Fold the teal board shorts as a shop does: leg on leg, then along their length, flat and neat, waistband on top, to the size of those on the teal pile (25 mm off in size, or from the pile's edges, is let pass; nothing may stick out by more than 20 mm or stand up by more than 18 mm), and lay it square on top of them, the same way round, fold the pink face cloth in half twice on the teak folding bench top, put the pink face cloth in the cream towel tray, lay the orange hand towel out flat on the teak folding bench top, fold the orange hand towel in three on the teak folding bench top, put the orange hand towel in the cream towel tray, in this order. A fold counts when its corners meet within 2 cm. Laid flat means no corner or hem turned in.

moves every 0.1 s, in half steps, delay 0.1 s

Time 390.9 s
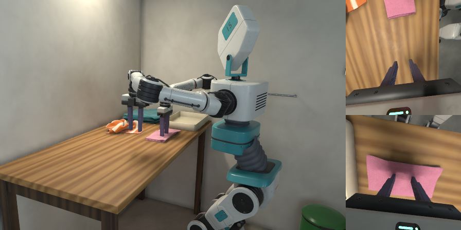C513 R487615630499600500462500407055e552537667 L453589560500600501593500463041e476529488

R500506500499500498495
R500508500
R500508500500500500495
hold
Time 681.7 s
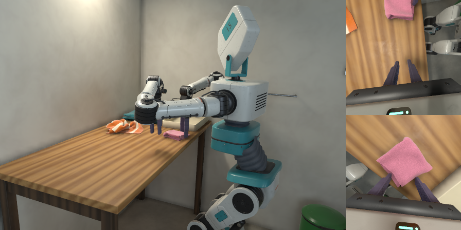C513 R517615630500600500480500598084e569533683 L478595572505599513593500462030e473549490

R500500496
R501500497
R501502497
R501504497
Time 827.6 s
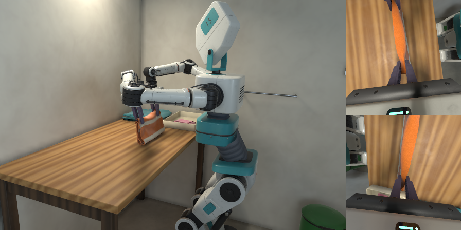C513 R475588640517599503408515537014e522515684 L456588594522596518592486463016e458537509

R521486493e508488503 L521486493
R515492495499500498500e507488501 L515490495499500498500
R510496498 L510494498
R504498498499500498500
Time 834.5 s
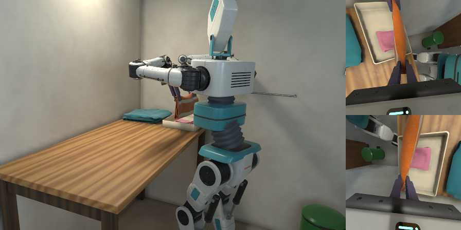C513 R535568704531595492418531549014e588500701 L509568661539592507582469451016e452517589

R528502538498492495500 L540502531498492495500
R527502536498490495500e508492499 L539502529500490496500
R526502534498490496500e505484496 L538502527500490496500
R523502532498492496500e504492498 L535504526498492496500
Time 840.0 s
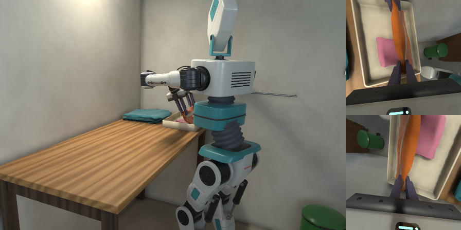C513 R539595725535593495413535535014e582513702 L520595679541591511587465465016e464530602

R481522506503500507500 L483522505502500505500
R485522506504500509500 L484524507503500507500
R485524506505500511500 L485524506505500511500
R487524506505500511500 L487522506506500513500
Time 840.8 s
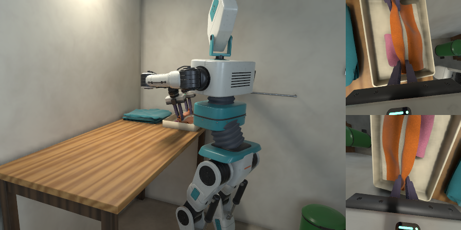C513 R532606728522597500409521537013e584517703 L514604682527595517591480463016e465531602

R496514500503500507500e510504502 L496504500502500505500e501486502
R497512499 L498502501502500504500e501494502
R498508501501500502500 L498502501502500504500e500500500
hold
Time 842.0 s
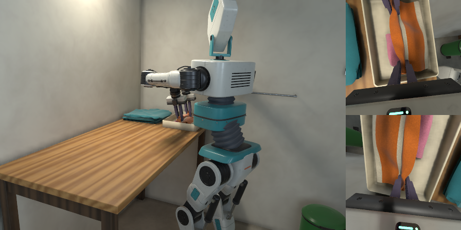C513 R531610728517599503408515537013e587518704 L513605682522596519592486463016e465529603

R491500504 L491498504
R489498505500500500529 L490498502502500499527
R489498505 L488498503
R491498504500500500511 L489496505500500500512
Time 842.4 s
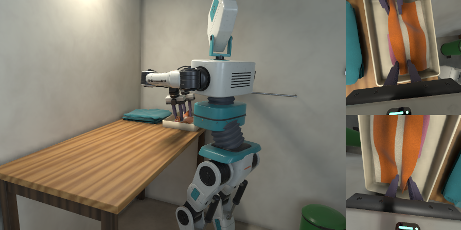C513 R529609729517599503408515537041e584518703 L511605683522596519592486463040e465529603

R490498502 L491496504
R488498503500500500510 L491496504500500500510
R489498505 L489498505
R489498505501500502508 L489498505500500500508
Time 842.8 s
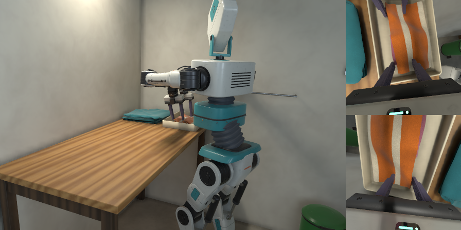C513 R527609729517599502408515537062e582519702 L509604683522596519592486463062e464529603

R491498504 L491498504
R493498503500500500500 L493498503
R495500502
R498500501 L498498501
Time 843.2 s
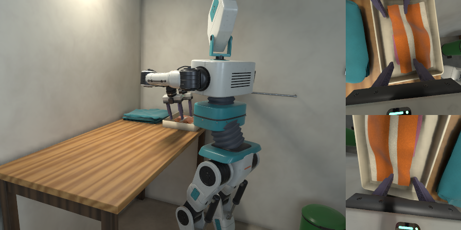C513 R525609730516599503408514537070e580519702 L507604684522596519592486463070e464529603

R498488501 L498488501
R496476502 L496476502
R495466502 L496464502
R495458502 L495458502
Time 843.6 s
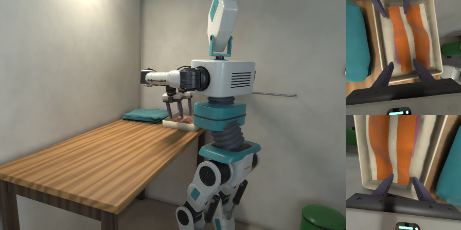C513 R524606731516599503408514537070e579518702 L506601685522596519592486463070e464527602

R494452501 L493454499
R492450497 L492450497
R491452493 L491452495
R492458492 L491458493
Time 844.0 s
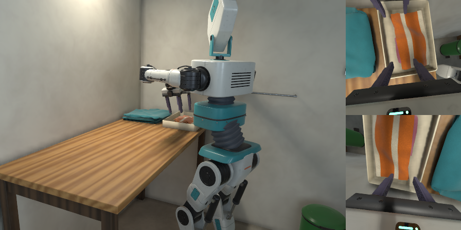C513 R523597731516599503408514538070e579513701 L505592685522596519592486463070e463522602

R496476495 L495474493
hold
R500500500
hold
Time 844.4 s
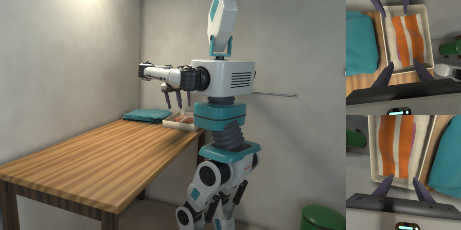C513 R521590730516599503408514537070e579511701 L504585683522596519592486463070e462519600

hold
L498500495502500499500
L496500486504500500500
L490498478509500500500
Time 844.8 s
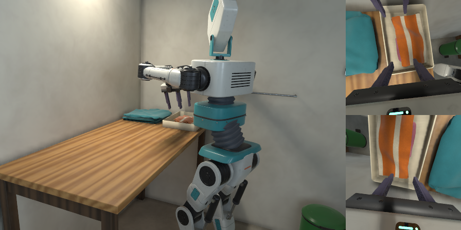C513 R521590730516599502408514537070e579511701 L503585683522595520592486463070e461519600

L486496469513500501500
L483496455517498499500
L481496447519498498500
L480496443521498498500
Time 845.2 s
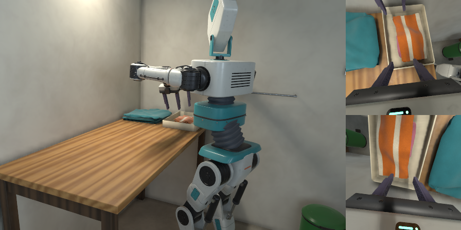C513 R521590730516599502408514537070e579511701 L500584674522593531592491463070e452519589

L482498443522498499500
L483502442523500497500
L484506444525500493500
L487512445525500493500
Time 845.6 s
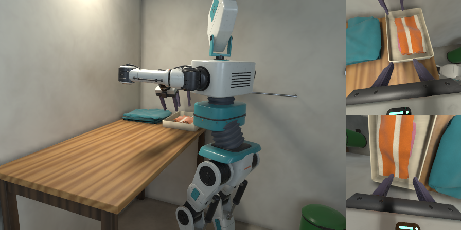C513 R521590730516599502408514537070e579511701 L496584662523585548593496462070e442521569

L491516445524500494500
L493516455520500496500e493520414
L495514463516500497500
R500500500 L498510475512500497500
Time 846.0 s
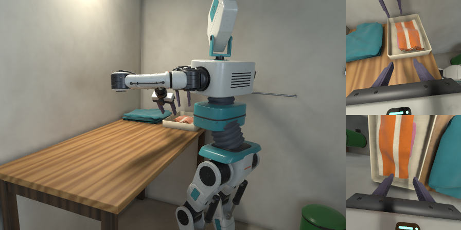C513 R521590730516599502408514537070e579511701 L494587652525575561593499462070e438528547

L500506485507500497500
L499504492
hold
hold
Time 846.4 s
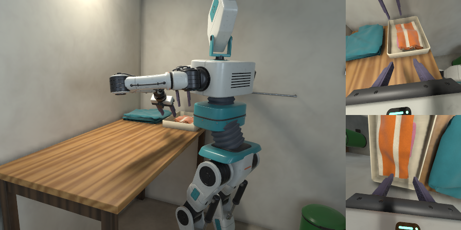C513 R521590730516599503408514537070e579511701 L493588647527571565593500462070e439530539

hold
L503500503498500501500
L508498508496500502494
L514496511495500502500
L520496515492500501487
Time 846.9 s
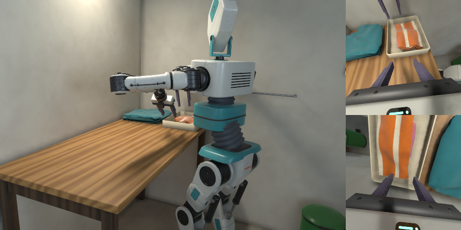C513 R521590730516599503408514537070e579511701 L494588648526572564593500462070e439530541

L526496519488500503500
L531496521485500505480
L534498522485500505500
L534498522485500505493
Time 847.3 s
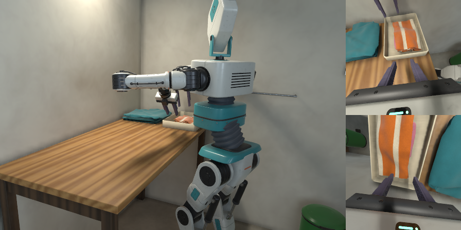C513 R521590730516599503408514537070e579511701 L500587652525578558593499462049e439528553

L536498522482500504500
L534500522484500503492e522474575
L533502521485502505500e523478568
L533502521485502505493e527486567
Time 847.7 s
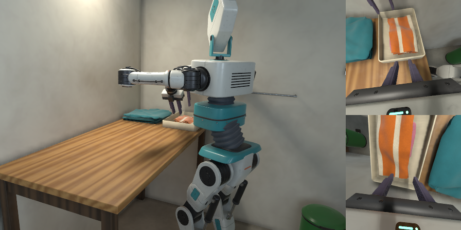C513 R521590730516599503408514537070e579511701 L508587657522585547593496463034e442524570

L535502520485500505500
L533502521485500505494
L536506522484500503500
L540512522484500503494
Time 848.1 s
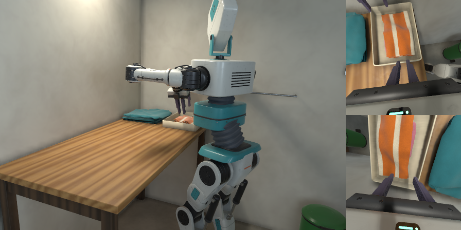C513 R521590730517599503408514537070e579511701 L514587661520591537593495462021e449521584

L540516522485502505500
L539522520485502505494
L538524518486502504500
L534526518486500504492
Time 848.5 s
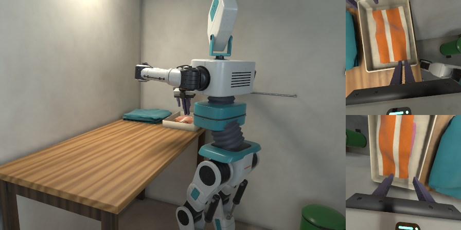C513 R521590730516599503408514537070e579510701 L523590666517595525592493462008e459521598

L527530512485500505500
L521532508486502504500
L511534504491502504500
L503536503495500502500
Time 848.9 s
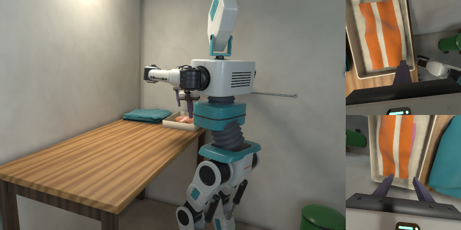C513 R521590730516599503408514537070e579510701 L531598669514598512592491463000e469524607

L503540501
L502542499
L500536500
L500528500
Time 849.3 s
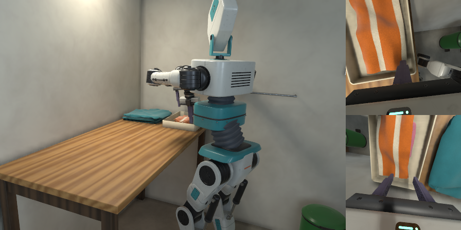C513 R521590730516599503408514537070e579510701 L531605669513599509592491463000e472528609

L500520500
L500512500
hold
hold
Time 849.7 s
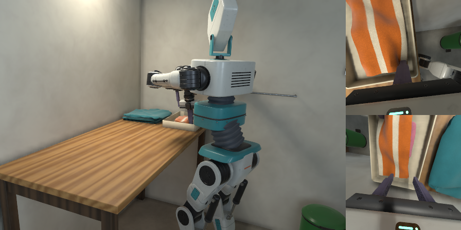C513 R521590730516599503408514537070e579510701 L531611670513599510592491463000e473530609

L500502500
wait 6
L502502499
L505502498
L507502497
L509502496
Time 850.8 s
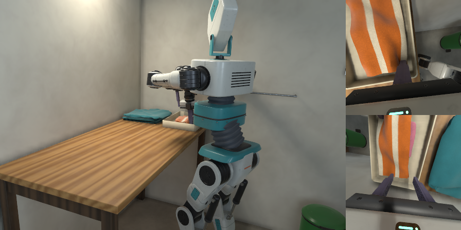C513 R521590730516599503408514537070e579510701 L532611669513599510592491463000e473531609

L509502496
L507502497
L505502498
hold
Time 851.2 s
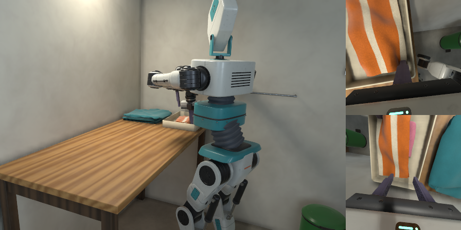C513 R521590730516599503408514537070e579510701 L534612669513599510592491463000e473531609

hold
hold
L500494500
L498488501
L498478501
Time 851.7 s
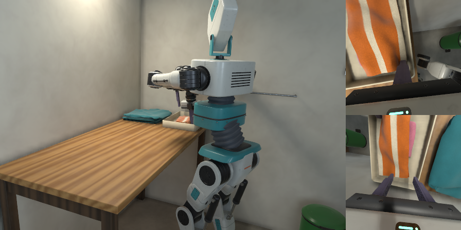C513 R521590730516599503408514537070e579510701 L534611668513599510592491463000e473530609

L498466501500500500510
L496454500500500500508
L491446500500500500513
L489446500502500499500
